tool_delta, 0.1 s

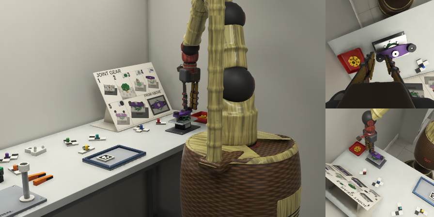R 121 495 1976, -1 100 0, -82 0 -57, 34. Camera 599, 0 25 97, 100 1 0

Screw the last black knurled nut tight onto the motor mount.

R501501500499500444500
